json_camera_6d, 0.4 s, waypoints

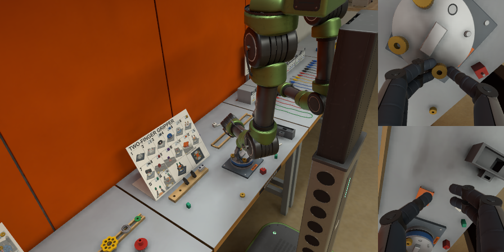R 426 -30 1694, 10 82 56, 98 1 -19, 27, tips 0 -23 146, 12 21 146, -12 22 146. L 288 171 1507, 9 82 56, 98 2 -19, 16, tips 0 16 145, 12 -16 147, -12 -17 146. Base. Camera 1883, -10 -82 -56
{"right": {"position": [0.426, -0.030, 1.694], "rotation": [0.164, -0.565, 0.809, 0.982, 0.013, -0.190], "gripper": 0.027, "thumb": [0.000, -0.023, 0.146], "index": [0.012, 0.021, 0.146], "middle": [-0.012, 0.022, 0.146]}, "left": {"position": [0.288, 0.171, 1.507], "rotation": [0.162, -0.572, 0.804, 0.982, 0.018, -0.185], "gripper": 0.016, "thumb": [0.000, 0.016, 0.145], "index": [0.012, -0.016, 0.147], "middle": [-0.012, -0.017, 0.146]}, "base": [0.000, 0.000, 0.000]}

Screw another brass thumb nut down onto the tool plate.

{"right": {"position": [0.426, -0.030, 1.694], "rotation": [0.164, -0.565, 0.809, 0.982, 0.013, -0.190], "gripper": 0.027, "thumb": [0.000, -0.022, 0.146], "index": [0.012, 0.021, 0.147], "middle": [-0.012, 0.021, 0.146]}, "left": {"position": [0.288, 0.171, 1.506], "rotation": [0.932, -0.276, 0.234, 0.350, 0.523, -0.777], "gripper": 0.000, "thumb": [0.000, 0.008, 0.142], "index": [0.012, -0.009, 0.145], "middle": [-0.012, -0.011, 0.144]}, "base": [0.000, 0.000, 0.000]}
